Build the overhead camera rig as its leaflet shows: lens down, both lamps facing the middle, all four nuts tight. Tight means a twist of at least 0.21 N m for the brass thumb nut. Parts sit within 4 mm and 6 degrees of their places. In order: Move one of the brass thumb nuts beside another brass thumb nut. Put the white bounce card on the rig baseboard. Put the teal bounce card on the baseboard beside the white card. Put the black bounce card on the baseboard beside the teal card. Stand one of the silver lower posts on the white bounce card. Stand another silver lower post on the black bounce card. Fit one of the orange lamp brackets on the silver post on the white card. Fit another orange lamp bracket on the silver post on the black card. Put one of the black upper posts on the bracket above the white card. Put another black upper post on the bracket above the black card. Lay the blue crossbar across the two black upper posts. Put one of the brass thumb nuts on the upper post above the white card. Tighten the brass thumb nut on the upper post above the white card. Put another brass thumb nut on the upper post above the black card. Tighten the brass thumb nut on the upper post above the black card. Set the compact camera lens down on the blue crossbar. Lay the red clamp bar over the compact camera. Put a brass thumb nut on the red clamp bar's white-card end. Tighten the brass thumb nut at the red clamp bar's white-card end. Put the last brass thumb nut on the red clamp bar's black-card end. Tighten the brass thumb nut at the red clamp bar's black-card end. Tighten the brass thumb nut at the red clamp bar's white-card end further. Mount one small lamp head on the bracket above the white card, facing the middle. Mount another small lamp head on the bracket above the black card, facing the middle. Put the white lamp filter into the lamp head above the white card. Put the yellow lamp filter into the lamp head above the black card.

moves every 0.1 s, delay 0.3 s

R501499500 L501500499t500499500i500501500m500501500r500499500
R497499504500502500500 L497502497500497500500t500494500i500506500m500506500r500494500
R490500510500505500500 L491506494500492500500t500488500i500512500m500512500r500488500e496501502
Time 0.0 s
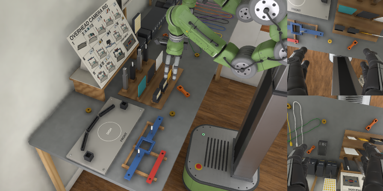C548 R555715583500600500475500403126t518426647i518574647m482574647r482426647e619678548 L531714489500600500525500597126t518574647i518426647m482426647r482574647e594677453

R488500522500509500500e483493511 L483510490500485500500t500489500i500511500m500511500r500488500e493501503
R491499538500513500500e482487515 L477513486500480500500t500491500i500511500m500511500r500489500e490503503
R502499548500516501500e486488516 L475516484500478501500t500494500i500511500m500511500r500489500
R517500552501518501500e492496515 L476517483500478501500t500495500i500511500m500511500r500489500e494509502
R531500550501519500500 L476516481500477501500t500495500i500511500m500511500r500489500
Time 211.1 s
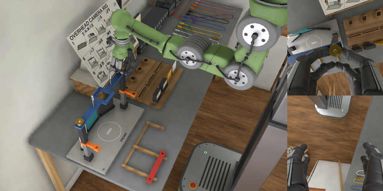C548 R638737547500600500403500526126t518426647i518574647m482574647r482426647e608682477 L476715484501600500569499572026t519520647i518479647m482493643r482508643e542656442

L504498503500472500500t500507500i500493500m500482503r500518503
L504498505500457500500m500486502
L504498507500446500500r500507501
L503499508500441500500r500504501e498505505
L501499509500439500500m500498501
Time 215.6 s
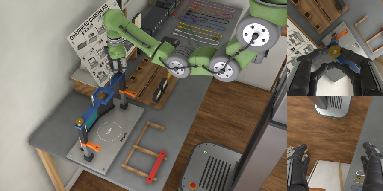C548 R638737547500600500403500526126t518426647i518574647m482574647r482426647e608682477 L469716486500600500531499405022t518517647i518480647m482495642r482505642e533670446

L502498505500530500500
L503498505500531500500
L502498504501531500500
L503498504501531500500
L503499504500530500500
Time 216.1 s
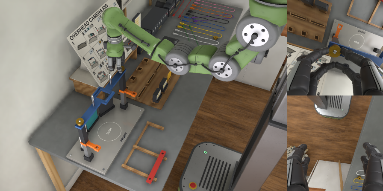C548 R638737547500600500403500526126t518426647i518574647m482574647r482426647e608682477 L469716488500600499476499403022t518518647i518480647m482495642r482505642e533668448

L504499503500530500500
L505498503500531500500
L505499503500531500500
L505499503500531500500
L506498502500531500500
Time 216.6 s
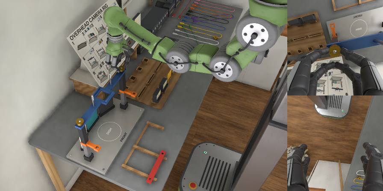C548 R638737547500600500403500526126t518426647i518574647m482574647r482426647e608682477 L470716490500600500432500427022t518517647i518480647m482495642r482505642e533666448

L506498501500531500500
L505498501500530500500
L505498500500531500500
L506499500500531500500
L506499499500531500500
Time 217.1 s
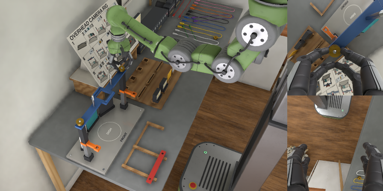C548 R638737547500600500403500526126t518426647i518574647m482574647r482426647e608682477 L472716491499600500402499480022t518517647i518480647m482495642r482505642e535665449

L506498498500531500500
L506499498500531500500
L506498498500531500500e504493498
L506498497500531500500
L505498496500531500500
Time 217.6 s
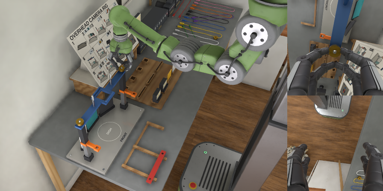C548 R638737547500600500403500526126t518426647i518574647m482574647r482426647e608682477 L475716491499600501405499530022t519517647i518480647m482495642r482505642e537664448

L505499496500531500500
L504499496499530500500
L501499499500500500500
hold
hold
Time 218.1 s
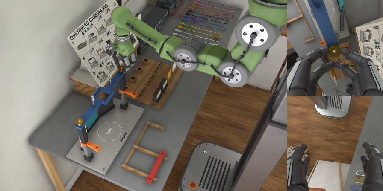C548 R638737547500600500403500526126t518426647i518574647m482574647r482426647e608682477 L477716490500600501435499576021t519517647i518480647m482495642r482505642e539662446

Li501534483m500518490
Li501534483
Li501534483
L502498499500504500500i501534483
L502497499500509500500i501534483
L502497498500513500500i501534483
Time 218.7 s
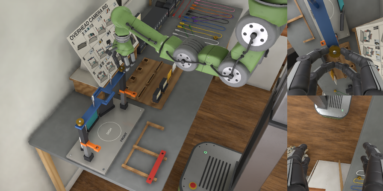C548 R638737547500600500403500526126t518426647i518574647m482574647r482426647e608682477 L476716490500600501431499572021t519517647i518480647m482495642r482505642e539662446

L502497498500515501500i501534483
L502497498500515501500t499476488i502534483
L502497498500515500500i502534483
L502498498500511500500i502534483
Li502534483
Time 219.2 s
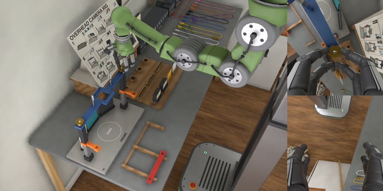C548 R638737547500600500403500526126t518426647i518574647m482574647r482426647e608682477 L477716489500600501443499582022t519517647i518480647m482495642r482505642e540662446

Li502534483
Li502534483
Li502534483
L501498500500498500500i502534483
L501498500500493500500i503534483
L501498501500489501500i503534483
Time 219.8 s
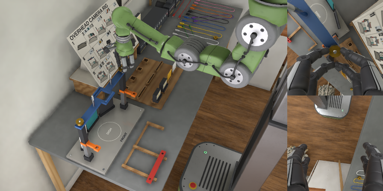C548 R638737547500600500403500526126t518426647i518574647m482574647r482426647e608682477 L477715489500600501455499589022t520518647i518480647m482495642r482505642e540661445

L501498501500488501500t499477489i503533484m500517491r500483491
L501497501500491500500t500489496i501517494m500508496r500492496
Lt501500500i500500501m500501500r500499500
Lt501501500i500499500m500499500r500501500
L501497499t500501500i500499500m500499500r500501500
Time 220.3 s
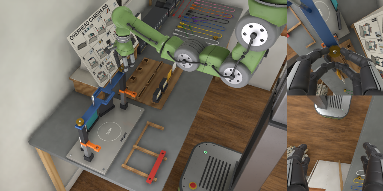C548 R638737547500600500403500526126t518426647i518574647m482574647r482426647e608682477 L477715489500600501443499582022t519517647i518480647m482495642r482505642e540662446

Lt500502499i500499499m500498499r500502499
Lt500503500i500497500m500497500r500503500
L501496499t500509499i500492499m500486502r500514502
L501489499t499511500i500490500m500480504r500519504
L501485502500491500500t499507500i500493500m500482504r500518504
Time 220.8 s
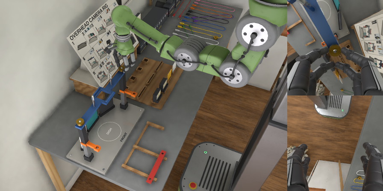C548 R638737547500600500403500526126t518426647i518574647m482574647r482426647e608682477 L477715490500600501440499580027t519521647i518478647m482493642r482508642e540661446

L502484507500478500500t499499500i500501500m500492502r500508502
L504489514500465500500t500502500i500498500m500492501r500508501
L506498520500457500500t500508499i500493499m500489500r500511500
L507506523500453500500t500514499i500486499m500484500r500516500
L506509524500451500500t500515500i500485500m500484500r500516500
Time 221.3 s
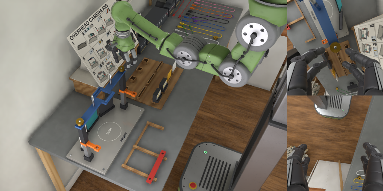C548 R638737547500600500403500526126t518426647i518574647m482574647r482426647e608682477 L477709492499600501425499566044t518529647i518470647m482473646r482527646e539660448

L505510524500451500500i500489500
L506510523500451500500r500506500
L506512522500451500500
L506514521501451500500
L505516519501451500500
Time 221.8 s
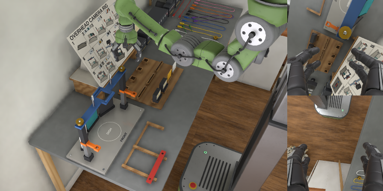C548 R638737547500600500403500526126t518426647i518574647m482574647r482426647e608682477 L480713504499600500401499487078t518547647i518454647m482454647r482546647e537663456

L504518516501451501500
L503520512501452501500
L503522509501454500500
L502520505501465500500
L502516502501480500500
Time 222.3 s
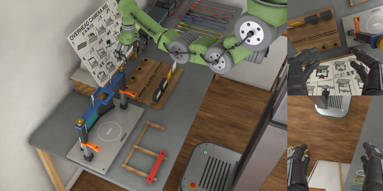C548 R638737547500600500403500526126t518426647i518574647m482574647r482426647e608682477 L482721515500600499448499415080t518548647i518452647m482453647r482548647e536667461

L501509500500491501500
L501503499
hold
hold
hold
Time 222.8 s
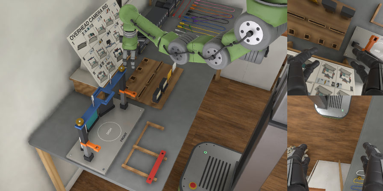C548 R638737547500600500403500526126t518426647i518574647m482574647r482426647e608682477 L482729517500600499489499401080t518548647i518452647m482453647r482548647e536669462

hold
hold
L500499498
hold
L500499499
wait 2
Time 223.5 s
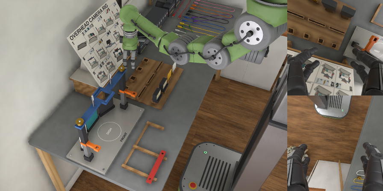C548 R638737547500600500403500526126t518426647i518574647m482574647r482426647e608682477 L482730517499600499489499401080t518548647i518452647m482453647r482548647e537669462

B500499499
B501494495
B501484488
L502499501500500500500 B502472480
B503461472
L504499506 B503453466
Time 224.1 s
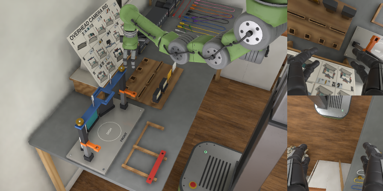C548 R639737548500600500404500527126t518426647i518574647m482574647r482426647e608682478 L483730519500600500488499401080t518548647i518452647m482453647r482548647e537669463

B503447461
B503443458
B503441457
B503442458
B503445459
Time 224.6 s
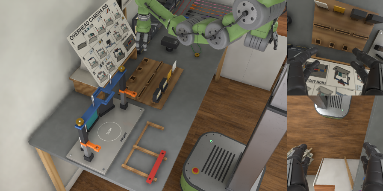C548 R662738569500600500408500539126t518426647i518574647m482574647r482426647e622682504 L503730561500600499475499403080t518548647i518452647m482453647r482548647e549669499

B503449462
B503456468
B502465475
B502476482
B501488491
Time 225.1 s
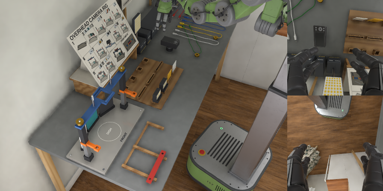C548 R689738588500600500414500552126t518426647i518574647m482574647r482426647e639682528 L531730602499600499462499408080t518548647i518452647m482453647r482548647e567669533

hold
hold
hold
hold
hold
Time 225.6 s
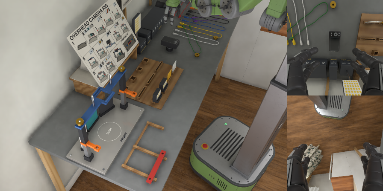C548 R695737591500600500416500554126t518426647i518574647m482574647r482426647e644682533 L538730610499600499459499409080t518548647i518452647m482453647r482548647e572669541

hold
hold
hold
hold
hold
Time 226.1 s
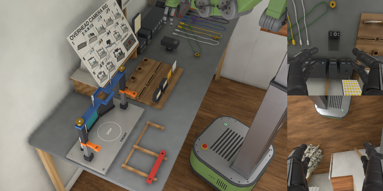C548 R695738591500600500416500554126t518426647i518574647m482574647r482426647e644682533 L538730610499600499459499409080t518548647i518452647m482453647r482548647e572669541

R500500499
R501504500e501505500 L501504499e500504501
R501511500e500511500 L501511500e500511501
R501518499e500518500 L501518499e500518501
R500524499e500522499 L500523499e500521501
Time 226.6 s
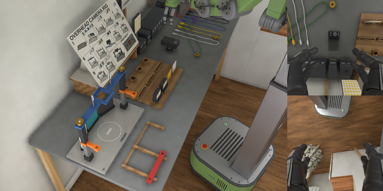C548 R695738591500600500416500554126t518426647i518574647m482574647r482426647e644682533 L537730610499600500459499409080t518548647i518452647m482453647r482548647e572669541

R500527499e500524499 L500527499e500523500
R500526499e500524499 L500525499e500523501
R500523499e500523500 L501523499e500523500
R501521499e500522500 L501521499e500522500
R501521499e500522499 L501521499e500522500
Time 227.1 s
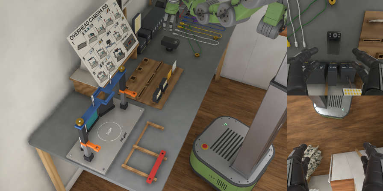C548 R695751591500600500416500554126t518426647i518574647m482574647r482426647e644694533 L537743610499600499459499409080t518548647i518452647m482453647r482548647e572680541

R500521499e500522499 L500520499e500522500
R500521499e500523499 L500521499e500522500
R500522499e500523500 L500522499e500522500
R501519499e500522500 L501519499e500522500
R500513499e501518500 L501512499e500518500
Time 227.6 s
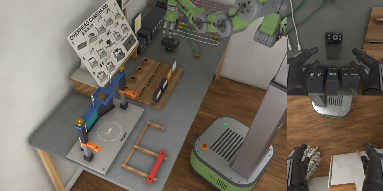C548 R695761591500600500416500554126t518426647i518574647m482574647r482426647e644703533 L537753610499600499459499409080t518548647i518452647m482453647r482548647e572690541

R500505499 L500505499e500509501
hold
R501500499
hold
hold
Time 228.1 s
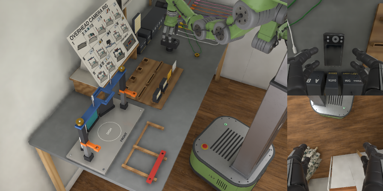C548 R695768591500600500416500554126t518426647i518574647m482574647r482426647e644713533 L537760610499600499459499409080t518548647i518452647m482453647r482548647e572699541

L502506501
L504513502500501500500
L504519501
L502520500t500497500i500503500m500503500r500497500
L501518499t500491500i500509500m500508500r500491500
L501514499501500500500t500488500i500512500m500512500r500488500
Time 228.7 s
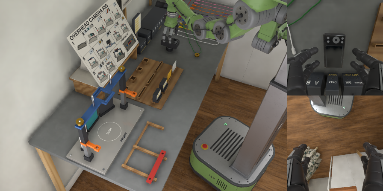C548 R695768591500600500416500554126t518426647i518574647m482574647r482426647e644713533 L538764611500600499458499409080t518548647i518452647m482453647r482548647e572699542

L501507499t500489500i500512500m500512500r500488500
Lt500497500i500503500m500503500r500497500
Lt500493499i500510499m500510499r500490499
Lt500484496i500524494m500524494r500477494
Lt500475492i500536488m500536488r500464488
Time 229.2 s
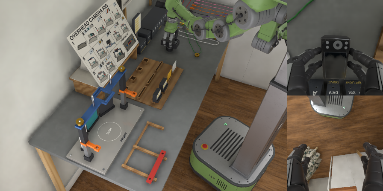C548 R695768591500600500416500554126t518426647i518574647m482574647r482426647e644713533 L539771611500600499458499409056t518536647i518464647m482464647r482536647e572700542

Lt500475492i500536487m500536487r500464487
Lr500465488
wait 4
L500497500
L500496500
hold
L501497499
hold
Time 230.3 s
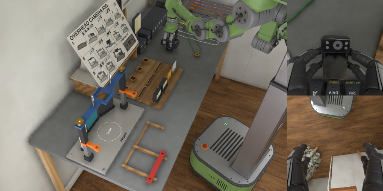C548 R695768591500600500416500554126t518426647i518574647m482574647r482426647e644713533 L538771611500600500458499409052t518533646i518466646m482466646r482533646e572700542

hold
L499488496500499500500
L495477491500497500500
L485469478500493500500
L475465463500489500500
L468464454500486500500
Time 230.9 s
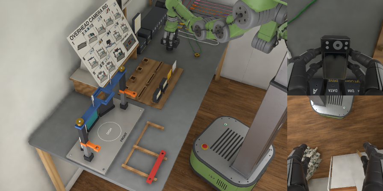C548 R695768591500600500416500554126t518426647i518574647m482574647r482426647e644713533 L538768610500600500459500409052t518533646i518466646m482466646r482533646e572700541

L464466451499485500500
L463467451499485500500
L463465451499486500500
L464465450499486500500
L465466450499485499500
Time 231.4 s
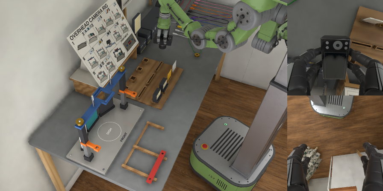C548 R695768591500600500416500554126t518426647i518574647m482574647r482426647e644713533 L524751590499600500479500402052t518533646i518466646m482466646r482533646e569704530

L466466451499485499500
L465465451499485500500
L464465450499485500500
L464466449499486500500
L465466449499486500500
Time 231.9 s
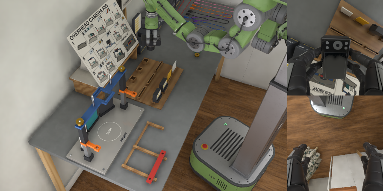C548 R695768591500600500416500554126t518426647i518574647m482574647r482426647e644713533 L504732563500600501508501400052t518533646i518466646m482466646r482533646e560696517

L467466450499485500500
L467465450499485500500
L467464450499486501500
L468465450499486501500
L469467450500485501500
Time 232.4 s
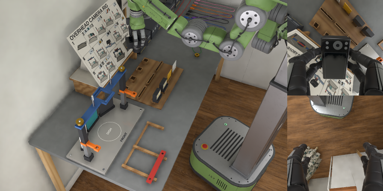C548 R695768590500600500416500554126t518426647i518574647m482574647r482426647e644713533 L487717539501600500531500405052t518533646i518466646m482466646r482533646e553684509

L470468448500486500500
Re500501500 L470468446499486500500e480458478
Re500502500 L473468445499486501500e481459477
L476468446500485502500
L480471443500486501500
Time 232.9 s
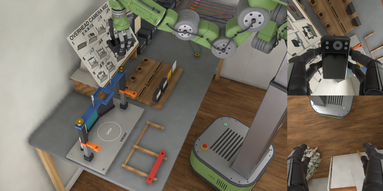C548 R695768590500600500416500554126t518426647i518574647m482574647r482426647e644713533 L470701512501600500554499416052t518533646i518466646m482466646r482533646e542667499

L483472440499486501500
L487475439499486501500
L491479438500486501500
L495490436500486501500
L497504438499486501500
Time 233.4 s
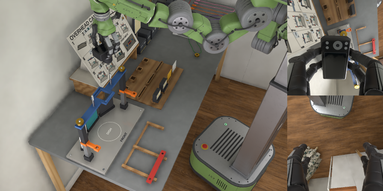C548 R695768590500600500416500554126t518426647i518574647m482574647r482426647e644713533 L458685479501600500576499435052t518533646i518466646m482466646r482533646e530647482

L498524452499487501500
L499537468499488501500
L501536485500492501500
L503524497500496501500
Re499501499 L504511501e503510501
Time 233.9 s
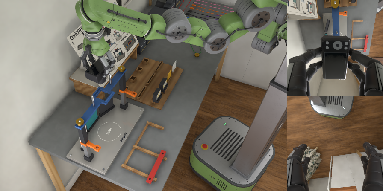C548 R695768590500600500416500554126t518426647i518574647m482574647r482426647e645713533 L455689453501600500588499453052t518533646i518466646m482466646r482533646e527648470

Le500502501
hold
hold
hold
hold
